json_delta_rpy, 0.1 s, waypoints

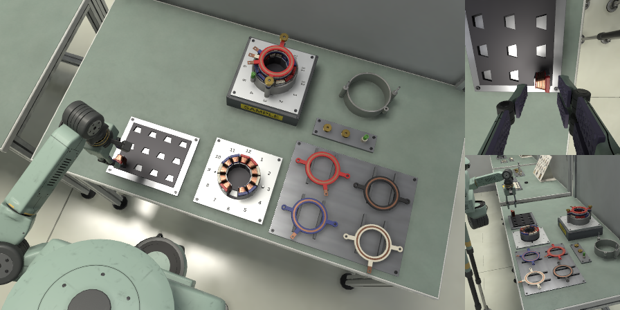R 474 258 112, 0 -1 -100, -100 -1 0, 42. Base. Camera 243 -183 1193, 30 10 -95, 32 -95 0

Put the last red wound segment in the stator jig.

{"arm": {"position": {"x": 0.9, "y": 3.5, "z": -10.0}, "rotation": {"roll": 0.5, "pitch": -0.1, "yaw": 0.3}}, "base": {"forward": -0.3, "left": 0.0, "turn_left": 0.0}}
